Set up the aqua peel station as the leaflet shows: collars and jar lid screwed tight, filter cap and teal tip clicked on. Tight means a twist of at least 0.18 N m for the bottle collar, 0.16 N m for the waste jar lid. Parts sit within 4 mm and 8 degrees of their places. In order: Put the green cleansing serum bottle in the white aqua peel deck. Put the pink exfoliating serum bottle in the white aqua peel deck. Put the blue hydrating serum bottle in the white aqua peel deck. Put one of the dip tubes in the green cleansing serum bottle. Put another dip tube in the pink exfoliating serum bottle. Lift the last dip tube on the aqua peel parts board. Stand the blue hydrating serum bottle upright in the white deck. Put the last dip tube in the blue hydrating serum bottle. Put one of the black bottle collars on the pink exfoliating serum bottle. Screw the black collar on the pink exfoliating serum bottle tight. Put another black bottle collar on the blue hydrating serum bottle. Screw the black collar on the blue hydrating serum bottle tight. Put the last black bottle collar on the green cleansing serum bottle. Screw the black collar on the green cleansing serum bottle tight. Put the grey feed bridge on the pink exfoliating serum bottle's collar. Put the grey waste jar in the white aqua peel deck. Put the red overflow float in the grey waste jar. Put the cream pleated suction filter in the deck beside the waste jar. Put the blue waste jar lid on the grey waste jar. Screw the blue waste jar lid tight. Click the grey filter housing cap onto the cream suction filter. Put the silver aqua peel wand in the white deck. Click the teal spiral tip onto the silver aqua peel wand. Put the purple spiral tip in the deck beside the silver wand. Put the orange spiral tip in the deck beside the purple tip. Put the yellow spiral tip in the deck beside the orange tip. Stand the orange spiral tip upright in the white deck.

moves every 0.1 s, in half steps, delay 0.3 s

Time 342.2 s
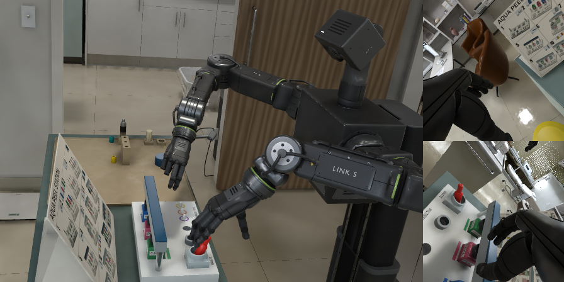C523 R494666557477597490498489401036t513515605i520564605m506564605r492534556l482533550e515614656 L518637460500600500598500522080t513510603i518411604m503410605r489410602l476412586e612597440

R585518413492496517500
R580514421494496516500
R565514440494496513500
R546514461495498509500
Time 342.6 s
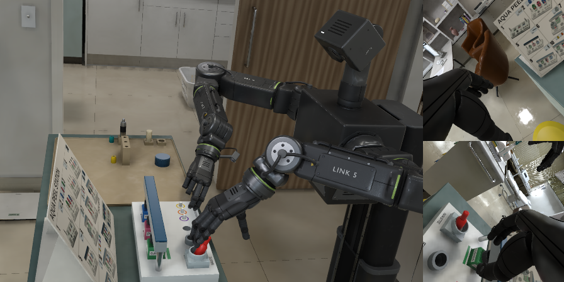C523 R508670540467593486502486401036t513515605i520564605m506564605r492534556l482533550e507620639 L518637460500600500598500522080t513510603i518411604m503410605r489410602l476412586e612598440

R526510480
hold
hold
hold
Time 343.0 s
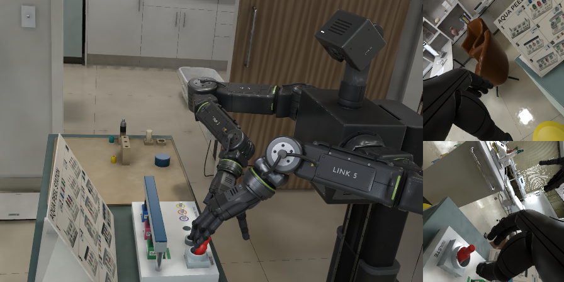C523 R519672529460590483505484401036t513515605i520564605m506564605r492534556l482533550e505627628 L518637460500600500598500522080t513510603i518411604m503410605r489410602l476412586e612598440

hold
hold
hold
R502500504
hold
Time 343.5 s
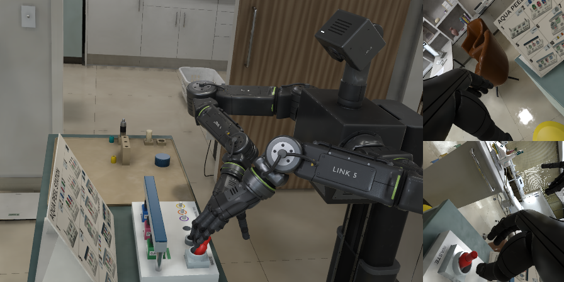C523 R519673529460590482505483402036t513515605i520564605m506564605r492534556l482533550e505627628 L518637460500600500598500522080t513510603i518411604m503410605r489410602l476412586e612598440

hold
R502498504
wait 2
R499508499506500500500
R498518493510502501500
R497524489514502499500
R498526487514502499500
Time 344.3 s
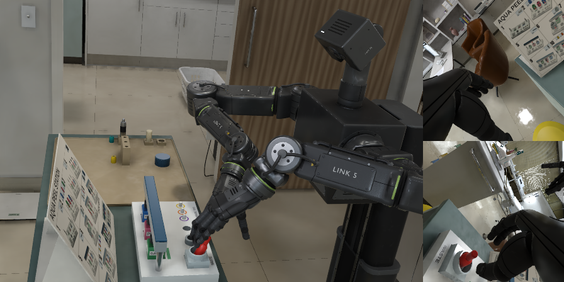C523 R519673529460590483505484401036t513515605i520564605m506564605r492534556l482533550e505627628 L518637460500600500598500522080t513510603i518411604m503410605r489410602l476412586e612598440

R494526492
R493528496506502500500
R492526500
R492522500
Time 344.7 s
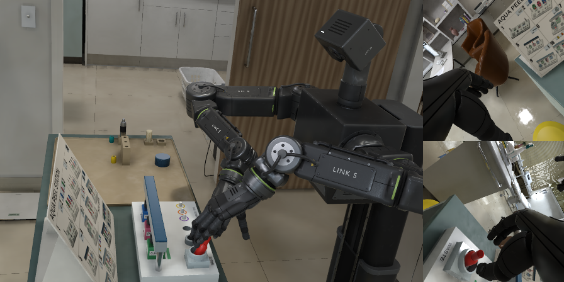C523 R518678527460591491504492400036t513515605i520564605m506564605r492534556l482533550e504627622 L518637460500600500598500522080t513510603i518411604m503410605r489410602l476412586e612598440

hold
hold
R501500501
Rt500504500i500498500m500498500
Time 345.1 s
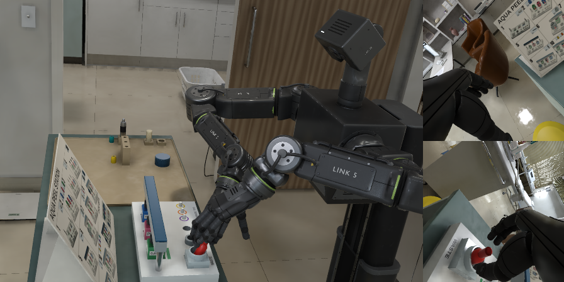C523 R516682526460592492503493400036t513515605i520564605m506564605r492534556l482533550e505629621 L518637460500600500598500522080t513510603i518411604m503410605r489410602l476412586e612598440

Rt500506500i500495500m500495500
hold
Rt500505500i500495500m500495500
Rt500505500i500495500m500495500
Rt500505500i500495500m500495500
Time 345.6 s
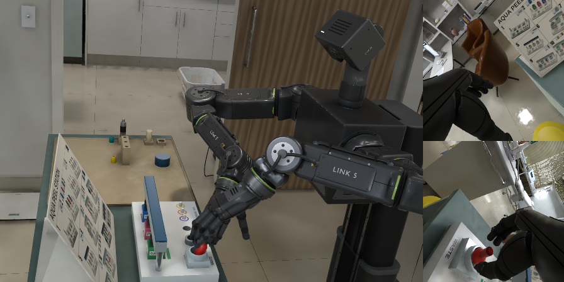C523 R516682526460591492504493400029t513519605i520560605m506560605r492534556l482533550e505630621 L518637460500600500598500522080t513510603i518411604m503410605r489410602l476412586e612598440

Rt500505500i500495500m500495500
Rt500505500i500495500m500495500
Rt500505500i500495500m500495500
Rt500505500i500495500m500495500
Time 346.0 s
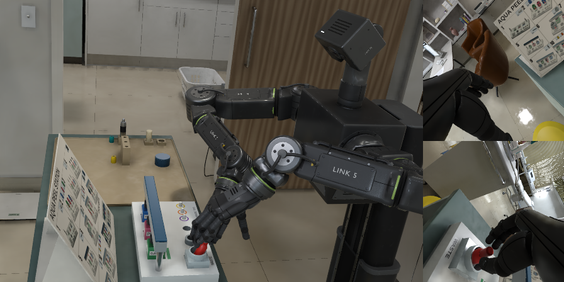C523 R516682526460591492504493400017t513525605i520554605m506554605r492534556l482533550e505630621 L518637460500600500598500522080t513510603i518411604m503410605r489410602l476412586e612598440

Ri500495500m500495500
Rt500503499i500499500m500499500
Rt500509497i500498499m499498499r500500499l500500499
Rt500510496i499497498m499497498r500500497l500500498
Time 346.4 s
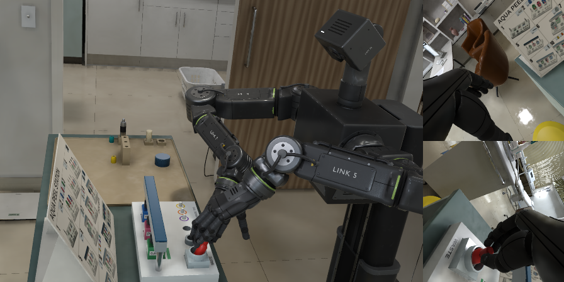C523 R516682526460591492504493400008t513529605i520549606m506549606r492534556l482533550e505630621 L518637460500600500598500522080t513510603i518411604m503410605r489410602l476412586e612598440

Rt500510497i499495498m500495498
R503496503r500500498l500500498
R504492504m500495498r500500498l500500498
R506492503r500500498
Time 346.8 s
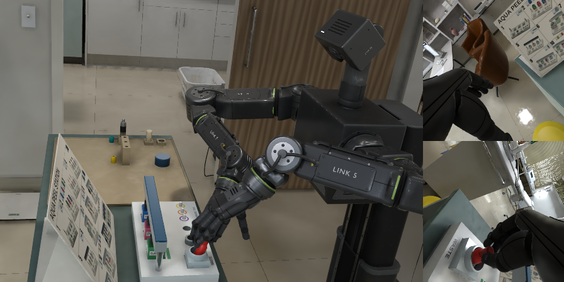C523 R516682526460591492504493400006t513531604i520549605m505549606r492534554l482533548e505630621 L518637460500600500598500522080t513510603i518411604m503410605r489410602l476412586e612598440

R504492501
R501494501501500496500t501509498r500500498l500501498
R496496502501500490500e497480503
R489496501503500481500
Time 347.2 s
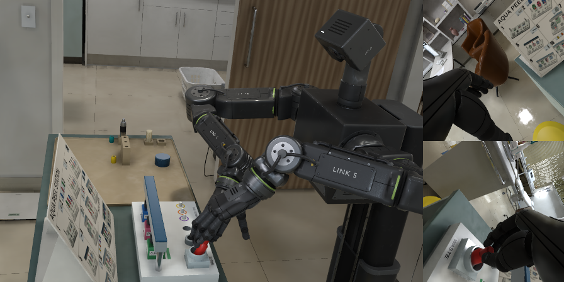C523 R517681526460591492504493400006t513530605i520549605m505549606r492534551l482533546e505629621 L518637460500600500598500522080t513510603i518411604m503410605r489410602l476412586e612598440

R484496499505500477500t501509497r500501499
R483494498506500473500
R481492497506500473500
R481492497506500473500
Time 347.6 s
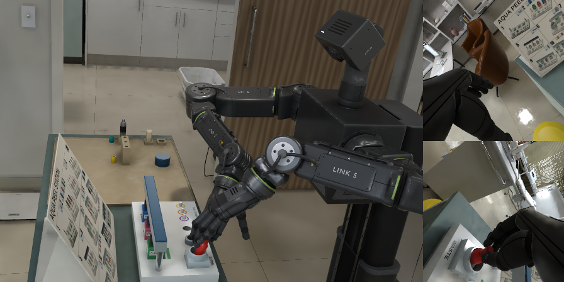C523 R516681526467594494503494400006t513530605i520549605m505549606r492534550l482534544e504625622 L518637460500600500598500522080t513510603i518411604m503410605r489410602l476412586e612598440

R481492497504500471500r500501499
R483492498504500474500
R484492496503500476500
R487492496503500481500
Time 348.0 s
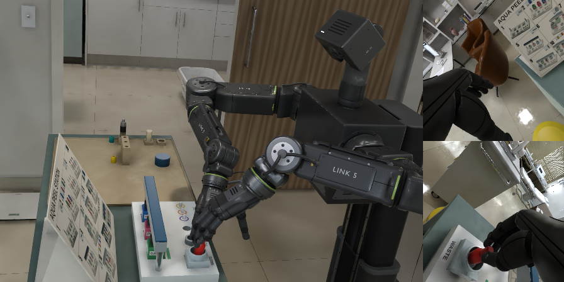C523 R513680525483599497503498400005t513531605i520549605m505549606r492535549l482534544e504622621 L518637460500600500598500522080t513510603i518411604m503410605r489410602l476412586e612598440

R491494498502500486500
hold
hold
hold
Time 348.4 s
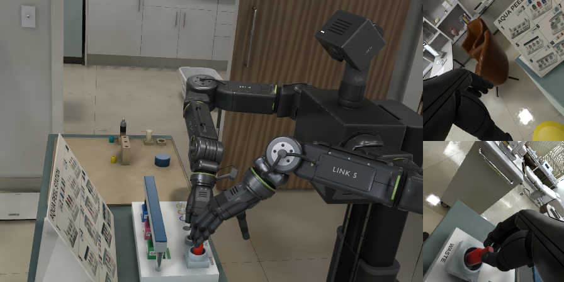C523 R510679524497600500502500400005t513531605i520549605m505549606r492536548l482534544e504621621 L518637460500600500598500522080t513510603i518411604m503410605r489410602l476412586e612598440

hold
R502502504
R502506504501500499500
R502508504
R502508504
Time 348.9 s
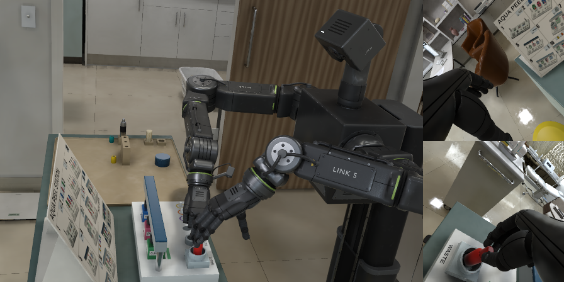C523 R510679524499600500502500400005t513531605i520549605m505549606r492536548l482534544e504621621 L518637460500600500598500522080t513510603i518411604m503410605r489410602l476412586e612598440

R500508503
R500508503
R503506503
hold
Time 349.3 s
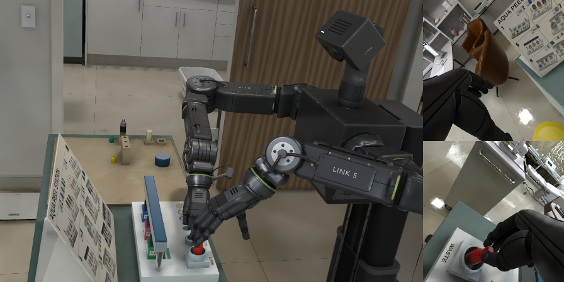C523 R510680524500600501503501400005t513531605i520549605m505549606r492536548l482534544e504622620 L518637460500600500598500522080t513510603i518411604m503410605r489410602l476412586e612598440

R503500503
hold
hold
R501508501
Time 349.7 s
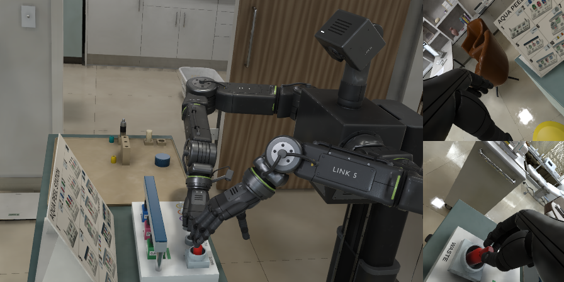C523 R510681524500600501503501400005t513531605i520549605m505549606r492536548l482534544e504622620 L518637460500600500598500522080t513510603i518411604m503410605r489410602l476412586e612598440

R501518501
R501528501
R501530501
R501528501
R503522503
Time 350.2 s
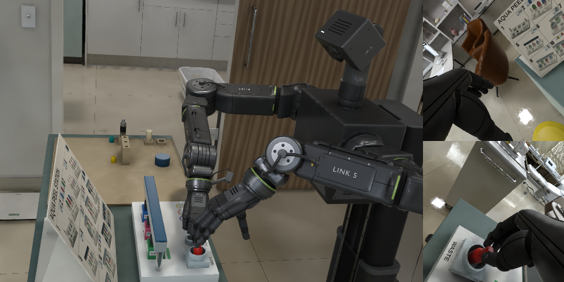C523 R510684524500600501503501400005t513531605i520549605m505549606r492536548l482534544e504624620 L518637460500600500598500522080t513510603i518411604m503410605r489410602l476412586e612598440

hold
R501504501t501508497i499495498m500494497
hold
hold
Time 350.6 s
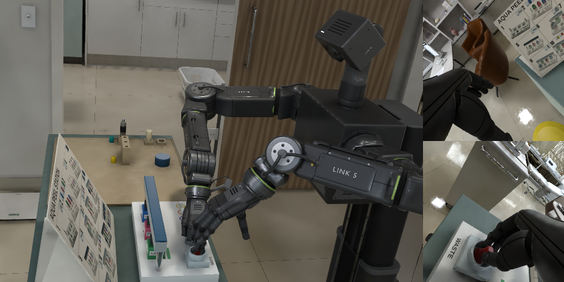C523 R510688524500600501503501400005t513531605i520549605m505549606r492536548l482534544e504627620 L518637460500600500598500522080t513510603i518411604m503410605r489410602l476412586e612598440

hold
R502498504t501507498i499497499m500496498
R502496504t500502500i500499500m500499500
Rt500499500i500501500m500501500
R501494501t500499500i500501500m500501500
R501480501t500498500i500502500m500502500
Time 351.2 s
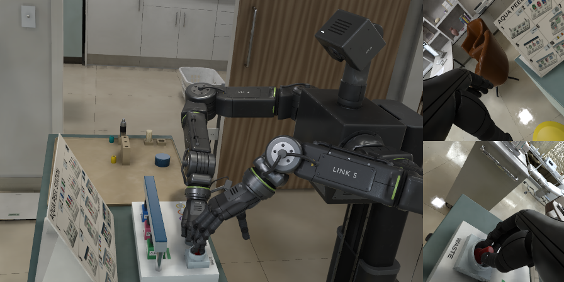C523 R510688524500600501503501400006t513530605i520548605m506548605r492536548l482534544e504627620 L518637460500600500598500522080t513510603i518411604m503410605r489410602l476412586e612598440

R500466506t500501500i500499500m500499500
R498458520499506499500t500498500i500502500m500503500e499474518
R492458539499512499500t500492500i500508500m500508500r500500501l500500501e502472540
R485466570500522500500t500487500i500514500m500514500r500500503e506472571
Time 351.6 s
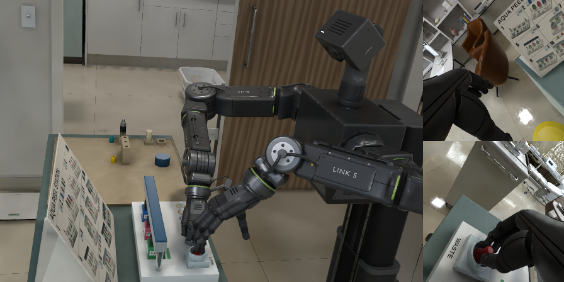C523 R510687524500600501502501400010t513528605i520550605m506550605r492536548l482534544e504625620 L518637460500600500598500522080t513510603i518411604m503410605r489410602l476412586e612598440

R476476597500532500500t500484499i500516500m500516500r500499503l501498503
R471486615500536500500r500500503
R467488622500538500500r500500502l500499503
R465492628500538500500
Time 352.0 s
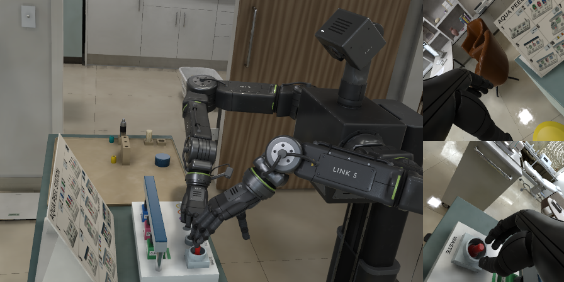C523 R508680532500600500494500400030t513518605i520561605m506561605r492535550l482534545e505621631 L518638460500600500598500522080t513510603i518411604m503410605r489410602l476412586e612598440

R464494632501540499500r499500502e555492618
R465494633501540499500l500500501e563492612
R468494630503540500500t499500500l500500501e568494603
R472498632503538500500r500499501e575496599
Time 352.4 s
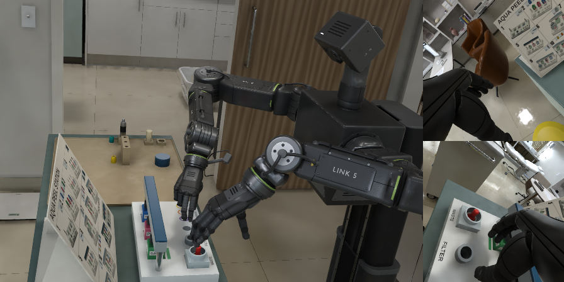C523 R502678553500600499471499404046t513510604i520569605m506569605r492535553l482533548e513620652 L518637460500600500598500522080t513510603i518411604m503410605r489410602l476412586e612598440

R475498634503538500500
R472498634500538500500
R468498633500540500500r500499501
R465500630501540499500
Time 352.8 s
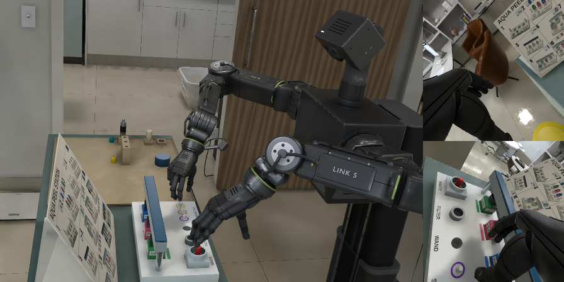C523 R496677576500600500449500414047t512509604i520569605m506569605r491535555l482533550e526619670 L518637460500600500598500522080t513510603i518411604m503410605r489410602l476412586e612598440

R465502630503540500500
R468502627503538500500
R470500627503538500500
R470502627501540501500
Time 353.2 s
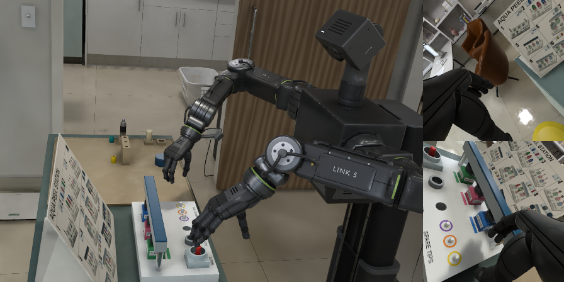C523 R490677599500600499430500429047t512509604i520569605m506569605r491533556l482533550e542620683 L518637460500600500598500522080t513510603i518411604m503410605r489410602l476412586e612598440

R470504627500540500500
R468504627500540500500
R465504628503538500500
R465504628503538500500
